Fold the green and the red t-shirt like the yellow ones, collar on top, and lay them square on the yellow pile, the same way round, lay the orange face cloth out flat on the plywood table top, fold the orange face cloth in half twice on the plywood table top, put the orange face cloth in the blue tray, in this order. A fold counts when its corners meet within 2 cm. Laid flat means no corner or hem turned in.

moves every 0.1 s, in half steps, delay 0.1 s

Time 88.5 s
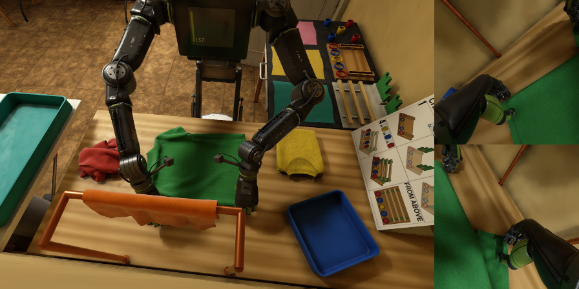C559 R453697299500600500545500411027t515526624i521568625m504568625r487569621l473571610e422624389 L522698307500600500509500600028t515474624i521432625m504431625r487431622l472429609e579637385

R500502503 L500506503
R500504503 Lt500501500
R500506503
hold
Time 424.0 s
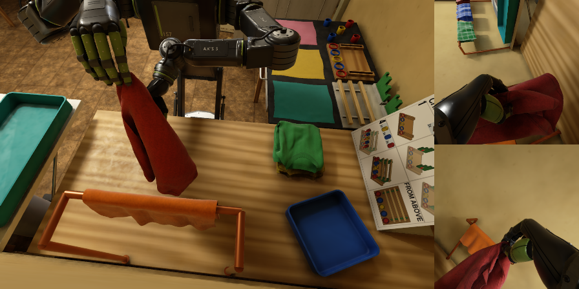C559 R458569329515582444521442421000t516547621i521559626m504554624r488551621l472553609e384583398 L458627339525557422595500531012t517459619i520435623m504429623r487426622l472425609e544591382

Lt500495499i500507499m500507500r500508499l500507500
Lt501490496i500508498m500507499r500506500l500506500
Lt501492498i500507499m500506500r500506500l500506500
Lt501490496i500508498m500505499r500505500l500505500
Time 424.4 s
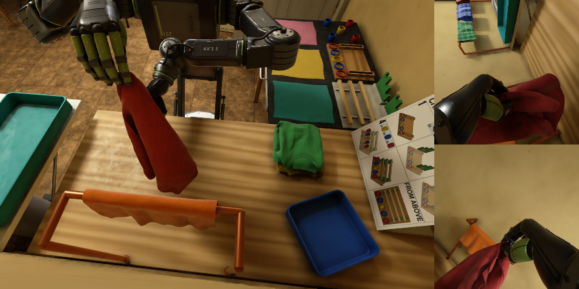C559 R458569329515582444521442421000t516547621i521559626m504554624r488551621l472553609e384583398 L458627339525557422595500531000t517454618i521440623m504437623r487435622l472433609e544591382

Lt501489496i500509498m500505500r500504500l500504500
Lt501488495i499511497m500505499r500504500l500504500
Li499512497r500503500
Lt502487494i499513496m500505499r500504500l500503500
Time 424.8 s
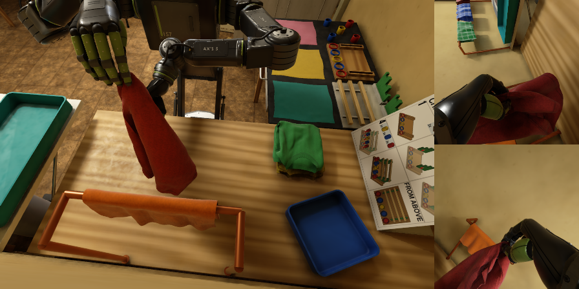C559 R458569329515582444521442421000t516547621i521559626m504554624r488551621l472553609e384583398 L458627339525557422595500531000t516453619i520440624m504441623r487440622l472438609e544591382

Lt502486494i500514495l500503500
Li500514495m500505499r500503500
Lt502485493i500515495l500502500
Lm501505498r500502500l500502500
Lt501484492i499517494m501505498r500502500
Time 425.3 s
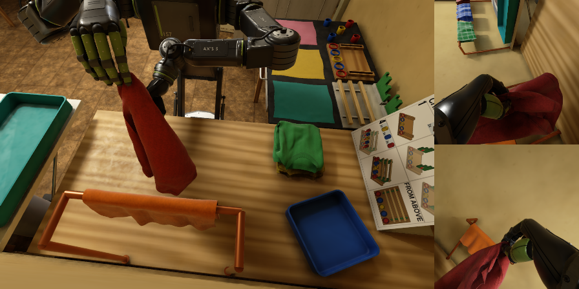C559 R458569329515582444521442421000t516547621i521559626m504554624r488551621l472553609e384583398 L458627339525557422595500531000t517452620i522440625m504443624r487444622l472442609e544591382

Lm501506498l500502500
hold
Lm500506498r500501500
hold
Li498517494r500501500
L499496504502500501500t502483492l501501500
R497498498502496501500 L500490514506500502500r500501500
R492498494504492501500 L499480529510500503500i499518493m500506497
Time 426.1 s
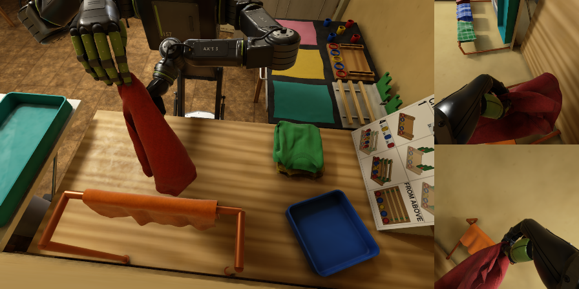C559 R458569328515582445522443421000t516547621i521559626m504554624r488551621l472553609e384583398 L458627340525558423595500531000t517452620i521440626m504444624r487446622l472444609e544591382

R487500491507488500500 L496468544515498506500t502482491r500501500l500501500
R481504489508484503500 L494458553520498507500r500501500
R478504486509480504500 L494454553523498506500
R476504483509480504500 L491450550524496507500
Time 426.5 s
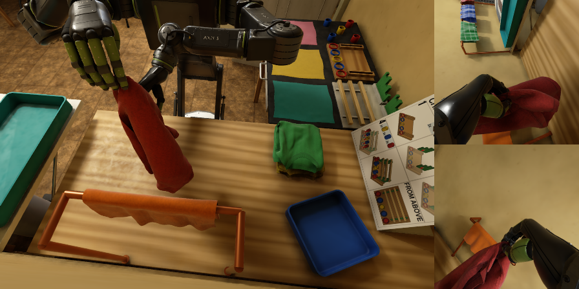C559 R455570326519585451531448421000t516547621i521559626m504554624r488551621l472553609e382585399 L457620349523568431595500532000t517452620i523440626m504445624r487447622l473445609e544585383

R474506481509480504500 L489448546523496509500m501505498
R472508480509480504500 L487446542521496508500
R472508480509480504500 L486444537521494508500i497519493
R474508481507480505500 L486446534520494507500e484468506
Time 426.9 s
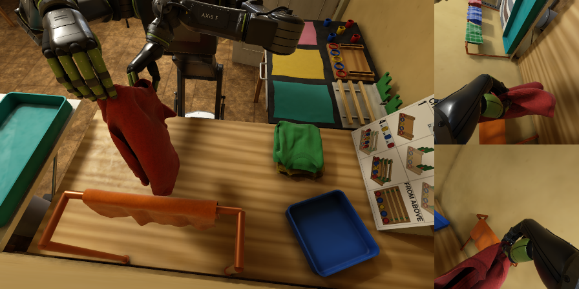C559 R449572321523589461545455423000t516547621i521559626m504554624r488551621l472553609e382586399 L455610359520580444594500534000t518452620i523440626m504445624r487447622l473445609e542579384

R478508486507484505500 L487454525515496506500e485472507
R484504491505488503500 L490464517511498505500m500505498r500501500l500501500
R492500497 L496480509
hold
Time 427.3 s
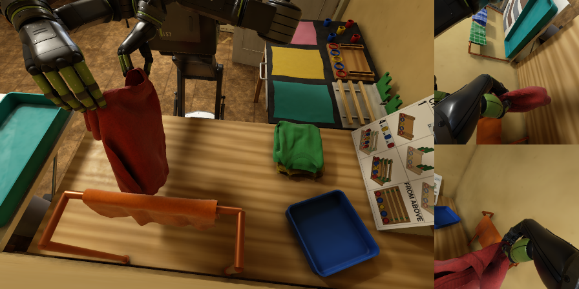C559 R445574318524591468554459427000t516547621i521559626m504554624r488551621l472553609e383586398 L452602364518587454593500537000t516452620i521440626m504446624r487448622l472445609e539574385

R500498503 Lt502481491
hold
Lt502481490i499520492
Lm501506497l500501500
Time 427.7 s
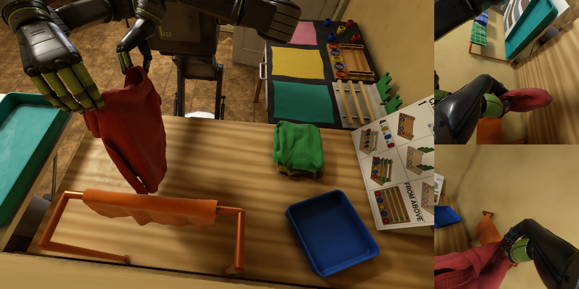C559 R445574318524591467554459427000t516547621i521559626m504554624r488551621l472553609e383586398 L452601364518587454593500537000t516452621i520439626m504445624r487448622l472446609e539574385

Li500521492r500501500
Lt503481490
hold
L502498501
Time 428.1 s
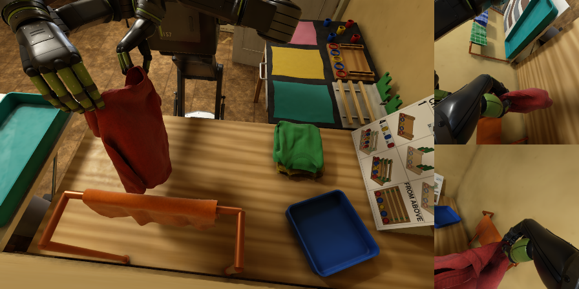C559 R445574318524591467554459427000t516547621i521559626m504554624r488551621l472553609e383586398 L452601364518587454593500537000t517452621i523439626m505445624r487449622l472447609e539574385

hold
hold
hold
hold
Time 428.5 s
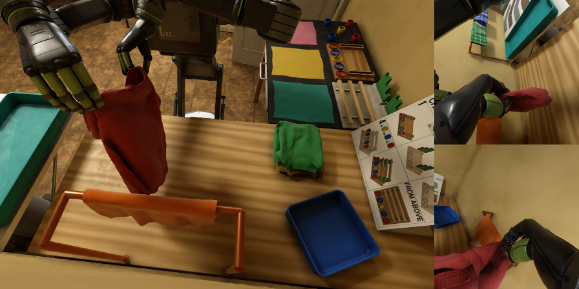C559 R445574318524591467554459427000t516547621i521559626m504554624r488551621l472553609e383586398 L452601364518587454593500537000t518452621i523439626m505445624r487449622l472447609e539574385

hold
hold
R490498507502496501500 L489492509503498502500
R476500510503494502500 L474484516508498503500
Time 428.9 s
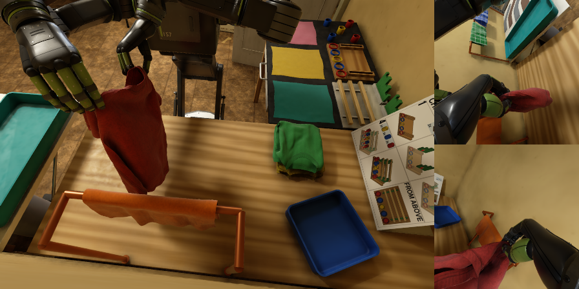C559 R445574318524591468555460427000t516547621i521559626m504554624r488551621l472553609e382586398 L452601364518587454593500537000t518452621i523439626m505445624r487449622l472447609e538574385

R458502514505492503500 L457476526513500507500
R447502516505490503500 L445470532515500510500
R443504518505490503500 L443468535515498510500
R443504518505490506500 L446468535517498510500
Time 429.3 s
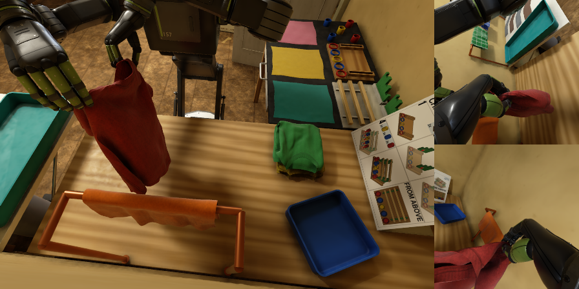C559 R435575321524593472560463429000t516547621i521559626m504554624r488551621l472553609e377587400 L442596370513592463593502538000t518452621i523439626m505445624r487449622l472447609e529571385

R444504519505490506500 L447468533516500512500
R447502519507488505500 L448468532516500512500
R448504517507488505500e481492513 L448468534516500512500
R450502516505490506500e485490511 L448470534516500512500
